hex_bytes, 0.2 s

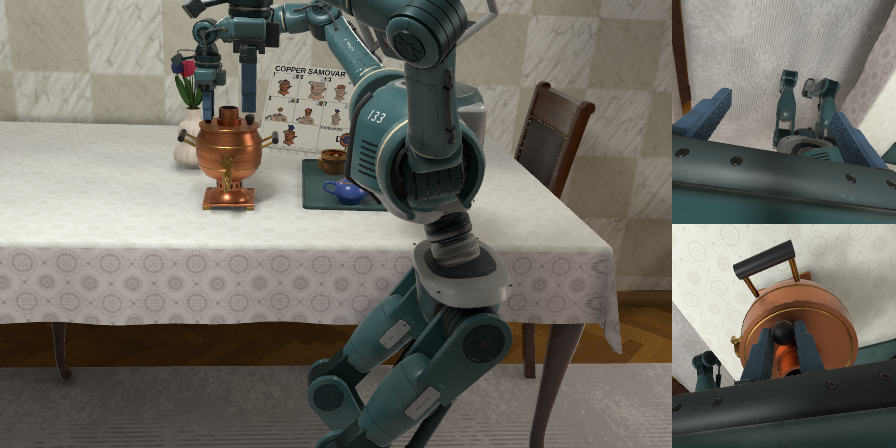R -312 440 1856, 0 100 1, 4 -1 100, 24. L -124 235 1122, 0 100 0, -10 0 100, 110. Base. Camera 1466, 2 37 93, 100 -5 0

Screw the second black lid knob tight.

80B8038018027FCB19CD5800800800800800800000800800800
